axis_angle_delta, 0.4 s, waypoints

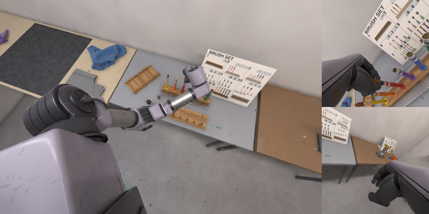R 440 -311 1120, 0 1 -100, 100 0 0, 24, tips 15 27 124, 22 66 125, 5 66 125, -11 40 66, -27 38 60. L 530 395 994, -21 20 -96, -74 -67 2, 3, tips 15 -35 124, 21 -54 125, 5 -54 125, -12 -43 56, -28 -41 51. Base. Head 64 68. Camera 185 51 1684, 16 34 -93, 90 -44 0

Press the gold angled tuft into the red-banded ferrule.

right position: 0.0 0.0 0.0; gripper: 2.4; thumb: 0.0 -0.1 0.0; index: 0.0 0.0 0.0; middle: 0.0 0.1 0.0; ring: 0.0 0.0 0.0; little: 0.0 0.0 -0.1
left position: 0.0 0.0 -0.8; gripper: 0.0; thumb: 0.2 -1.5 -0.6; index: -0.1 1.0 -0.4; middle: 0.0 0.7 -0.3; ring: 0.0 0.0 0.0; little: 0.0 0.0 0.0
base: 0.0 0.0 0.0
